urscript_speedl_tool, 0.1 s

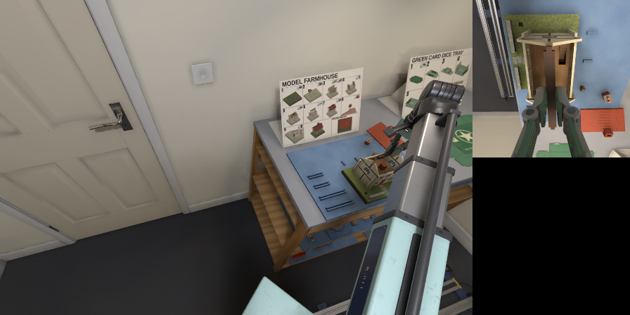R 562 555 491, 5 100 2, -32 0 95, 11. Base. Camera 1590, 0 77 64, 100 0 0

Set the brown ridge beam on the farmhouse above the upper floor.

speedl(in_tool([-0.007, 0.001, 0.026, 0.00, 0.00, 0.00]), a=5)
rq_move(238)
set_base([0.000, 0.000, 0.00])
